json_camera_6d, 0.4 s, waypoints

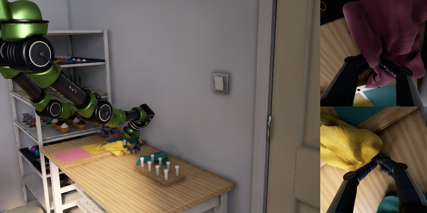R -154 233 1693, -5 85 52, 96 -11 27, 0, tips 0 -1 144, 12 10 148, -12 21 144. L -329 175 1988, 3 98 21, 97 -8 24, 0, tips 0 13 143, 12 2 144, -12 2 145. Base. Camera 1383, -3 -98 -21
{"right": {"position": [-0.154, 0.233, 1.693], "rotation": [-0.290, -0.513, 0.808, 0.956, -0.114, 0.271], "gripper": 0.000, "thumb": [0.000, -0.001, 0.144], "index": [0.012, 0.010, 0.148], "middle": [-0.012, 0.021, 0.144]}, "left": {"position": [-0.329, 0.175, 1.988], "rotation": [-0.253, -0.196, 0.947, 0.967, -0.079, 0.242], "gripper": 0.000, "thumb": [0.000, 0.013, 0.143], "index": [0.012, 0.002, 0.144], "middle": [-0.012, 0.002, 0.145]}, "base": [0.000, 0.000, 0.000]}

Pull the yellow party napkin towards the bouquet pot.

{"right": {"position": [-0.151, 0.235, 1.689], "rotation": [-0.289, -0.511, 0.809, 0.956, -0.113, 0.270], "gripper": 0.000, "thumb": [0.000, 0.029, 0.122], "index": [0.012, -0.022, 0.130], "middle": [-0.012, 0.007, 0.139]}, "left": {"position": [-0.329, 0.175, 1.989], "rotation": [-0.254, -0.196, 0.947, 0.967, -0.079, 0.243], "gripper": 0.000, "thumb": [0.000, -0.014, 0.127], "index": [0.012, 0.022, 0.131], "middle": [-0.012, 0.022, 0.131]}, "base": [0.000, 0.000, 0.000]}
